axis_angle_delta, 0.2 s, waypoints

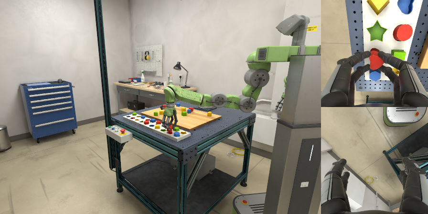R 451 -363 89, 0 0 -100, 0 100 0, 126, tips 18 -74 147, 18 74 147, -18 74 147, -18 -74 147. L 203 714 67, 5 2 -100, 59 -81 1, 15, tips 19 15 146, 18 -17 146, -18 -16 146, -18 16 146. Base. Camera -969 904 523, 96 -11 -25, -11 -99 -1

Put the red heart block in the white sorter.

right position: 0.0 0.0 0.0; rotation: 0.52 -0.85 0.02 0.1
left position: 0.0 -0.1 -0.2; rotation: 0.88 0.20 -0.43 0.4; gripper: 0.0; thumb: 0.0 -0.3 -0.1; index: 0.0 0.5 -0.2; middle: 0.0 0.5 -0.2; ring: 0.0 -0.5 -0.2
base: 0.0 0.0 0.0
